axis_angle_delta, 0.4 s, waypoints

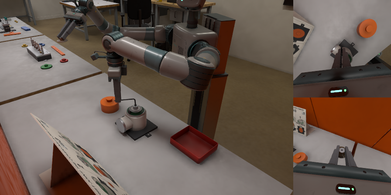R 794 -101 328, 62 56 -56, 67 -74 0, 22. L 565 357 157, 0 0 -100, -27 -96 0, 5. Base. Camera 667 1174 665, -23 -82 -52, -96 27 0

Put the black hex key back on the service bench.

right position: 0.0 -0.1 0.0; gripper: 0.0
left position: 0.2 0.4 0.3; rotation: -0.20 0.10 0.97 5.6; gripper: 0.0
base: 0.0 0.0 0.0
